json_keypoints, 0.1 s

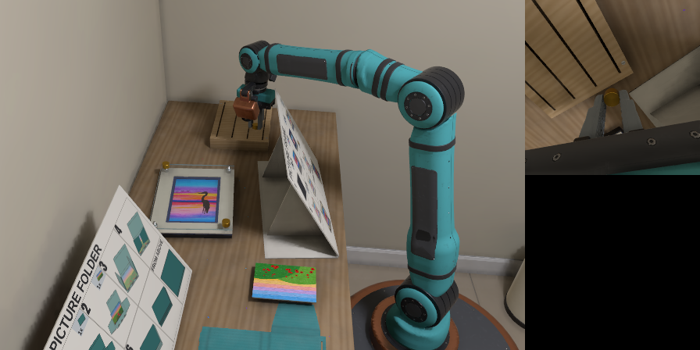R 727 88 104, -5 2 -100, -88 -47 4, 21. Base. Camera -342 1015 1001, 59 -53 -61, -65 -76 4
{"arm": {"points": [733.0, 85.4, 223.7, 744.5, 98.0, 103.2, 708.6, 78.6, 104.7]}, "base": [0.0, 0.0, 0.000]}

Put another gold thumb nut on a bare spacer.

{"arm": {"points": [707.9, 161.4, 236.5, 711.0, 171.1, 116.5, 695.9, 158.0, 116.7]}, "base": [0.1, -0.1, 0.000]}
